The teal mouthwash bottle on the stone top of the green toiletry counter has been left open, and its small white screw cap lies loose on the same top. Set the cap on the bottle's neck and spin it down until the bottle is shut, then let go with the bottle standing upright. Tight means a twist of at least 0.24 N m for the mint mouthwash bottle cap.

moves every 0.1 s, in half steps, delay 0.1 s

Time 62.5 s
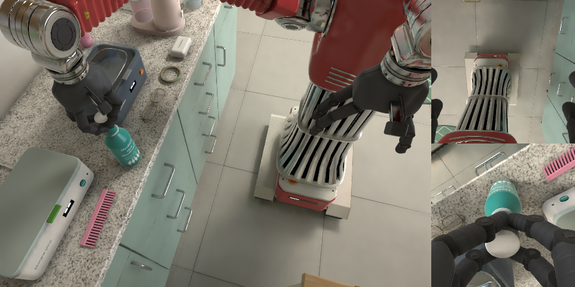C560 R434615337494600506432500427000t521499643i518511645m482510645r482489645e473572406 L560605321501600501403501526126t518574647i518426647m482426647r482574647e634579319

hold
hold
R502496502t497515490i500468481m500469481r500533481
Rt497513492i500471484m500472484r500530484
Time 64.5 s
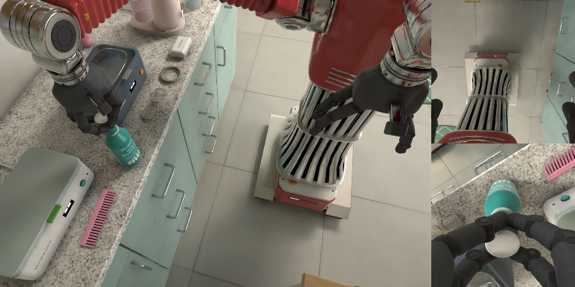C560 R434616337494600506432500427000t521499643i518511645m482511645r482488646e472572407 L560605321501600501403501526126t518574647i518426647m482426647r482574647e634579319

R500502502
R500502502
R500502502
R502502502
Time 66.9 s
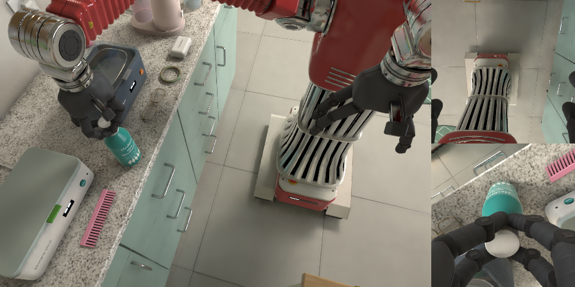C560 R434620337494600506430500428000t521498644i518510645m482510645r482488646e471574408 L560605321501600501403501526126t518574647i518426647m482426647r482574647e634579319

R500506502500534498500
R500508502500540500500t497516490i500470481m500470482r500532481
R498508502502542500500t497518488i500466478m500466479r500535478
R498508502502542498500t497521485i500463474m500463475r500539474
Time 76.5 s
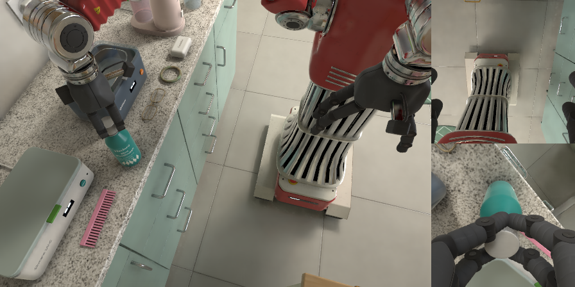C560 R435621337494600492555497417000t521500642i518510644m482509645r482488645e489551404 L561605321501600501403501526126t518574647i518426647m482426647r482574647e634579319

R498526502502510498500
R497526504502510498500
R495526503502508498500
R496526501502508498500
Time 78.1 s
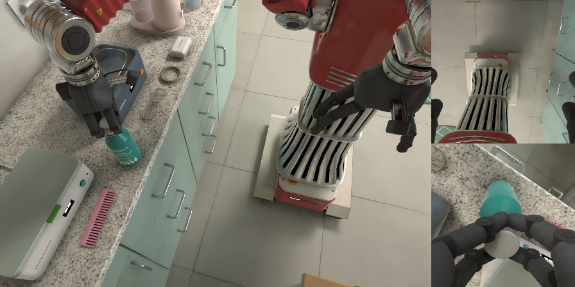C560 R435621337492600494530497405000t521500642i518510645m482509645r482488645e492550402 L561605321501600501403501526126t518574647i518426647m482426647r482574647e634579319

R496526501505510497500
R498526502504508499500
R497526504502508498500
R497526504502510498500
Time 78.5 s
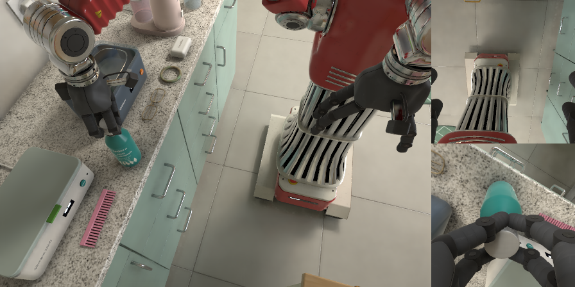C560 R435621337492600495524497403000t521500642i518510645m482509645r482488645e492550401 L561605321501600501403501526126t518574647i518426647m482426647r482574647e634579319

R497526504502510498500
R497526504502508498500
R497526504502512498500
R497526504502518498500
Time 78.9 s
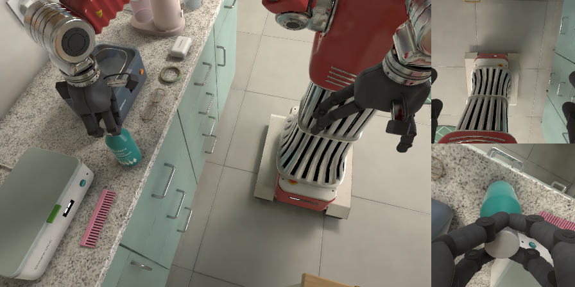C560 R435621337492600495518497402000t521500642i518510645m482509645r482488645e492550401 L561605321501600501403501526126t518574647i518426647m482426647r482574647e634579319

R497526504502522498500
R497526504502524498500
R498526502502526498500
R496526501503524496500
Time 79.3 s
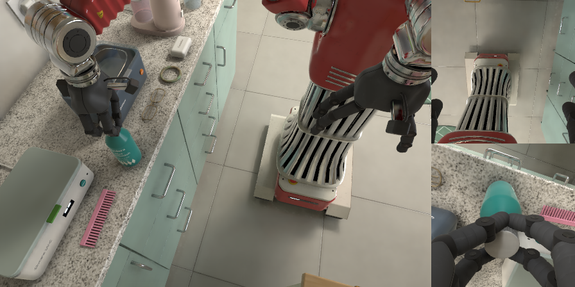C560 R435621337491600497502497400000t521500642i518510645m482509645r482488645e492550401 L561605321501600501403501526126t518574647i518426647m482426647r482574647e634579319

R496526501503524496500
R498526502502526498500
R497526504502526498500
R497526504502524498500
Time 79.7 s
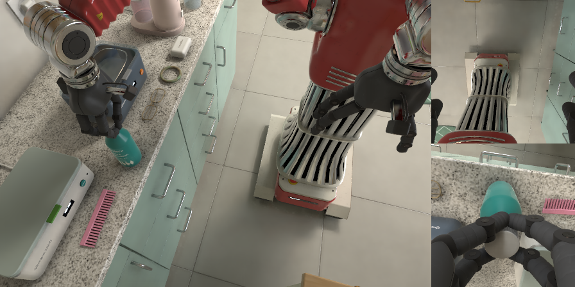C560 R435621337491600498483497401000t521500642i518510645m482509645r482488645e492551400 L561605321501600501403501526126t518574647i518426647m482426647r482574647e634579319

R497526504502522498500
R497524504502518498500
R495524503503512496500
R495526503503510496500
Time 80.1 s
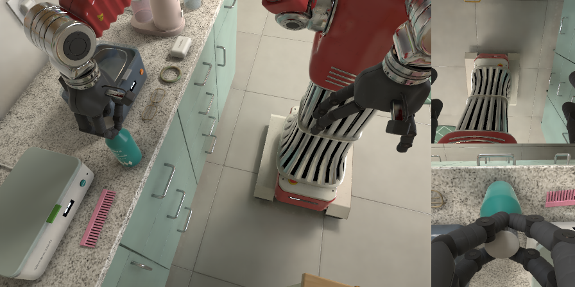C560 R435621337491600499474497404000t521500642i518510645m482509645r482488645e491551400 L561605321501600501403501526126t518574647i518426647m482426647r482574647e634579319

R497526504502510498500
R497526504502508498500
R497526504502508498500
hold
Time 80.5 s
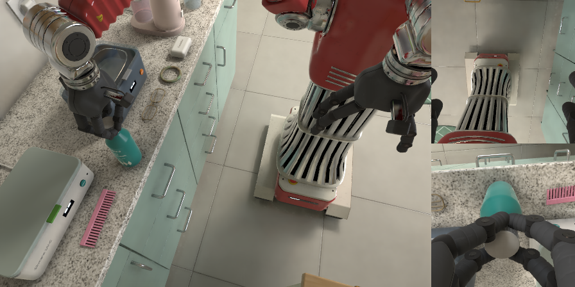C560 R435621337491600500469497405000t521500642i518510645m482509645r482488645e492551399 L561605321501600501403501526126t518574647i518426647m482426647r482574647e634579319

R498500500500498500500
hold
hold
hold
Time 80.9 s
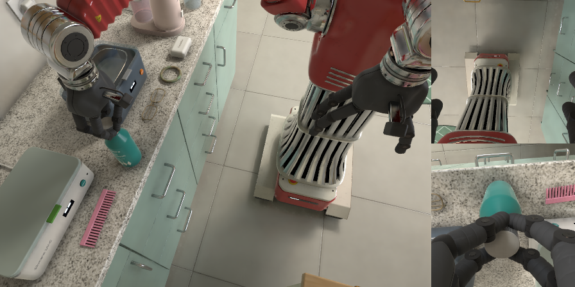C560 R435621337491600500469497405000t521500642i518510645m482509645r482488645e491551400 L560605321501600501403501526126t518574647i518426647m482426647r482574647e634579319

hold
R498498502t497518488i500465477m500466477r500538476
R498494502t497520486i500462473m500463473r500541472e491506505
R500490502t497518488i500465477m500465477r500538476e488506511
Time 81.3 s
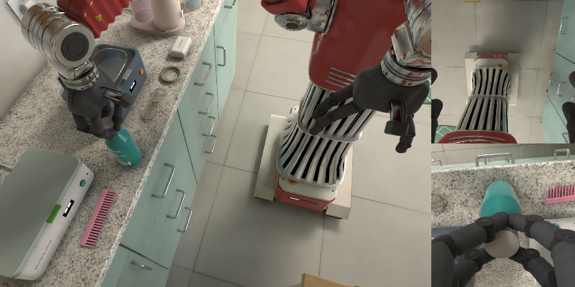C560 R434621337491600500469497405000t521500642i518510645m482509645r482488645e491552400 L560605321501600501403501526126t518574647i518426647m482426647r482574647e634579319

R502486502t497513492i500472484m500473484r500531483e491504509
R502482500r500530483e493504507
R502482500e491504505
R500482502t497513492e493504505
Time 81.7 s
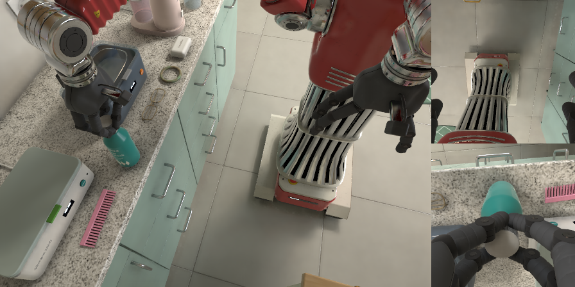C560 R434619337491600500469497405000t521499643i518510645m482510645r482488645e489552402 L560605321501600501403501526126t518574647i518426647m482426647r482574647e634579319

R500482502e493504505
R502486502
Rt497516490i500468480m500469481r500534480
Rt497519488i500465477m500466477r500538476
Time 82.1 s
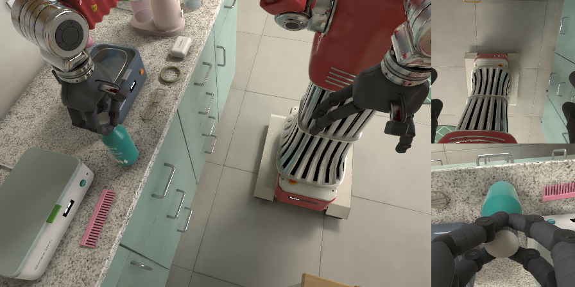C560 R434617337491600500469497405000t521499643i518510645m482510645r482488645e488553403 L560605321501600501403501526126t518574647i518426647m482426647r482574647e634579319

Rt497521485i500462473m500462473r500541472
L500498502
R502496502500496500500 L494500503497504504500
R504494501500492500500e491506507 L487504504495506507500e508494499
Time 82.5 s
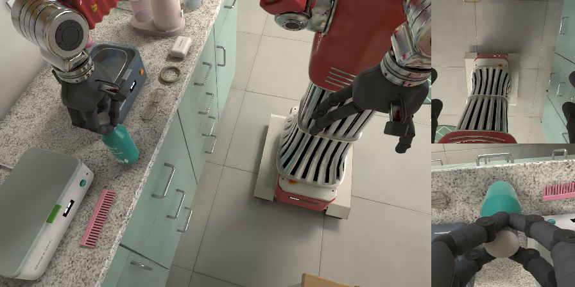C560 R434617337491600500471497404000t521500642i518510645m482509645r482488645e488553403 L559605321499600500404499528126t518574647i518426647m482426647r482574647e634579319

R506492501500490500500e488508511 L483508504492508511500e512492500
R506490503500490500500e490506511 L479510503492510513500e514492498
R508490501500488500500 L477512505492510515500e514492498
R510490499500486500500 L475514505490512517500e516488498
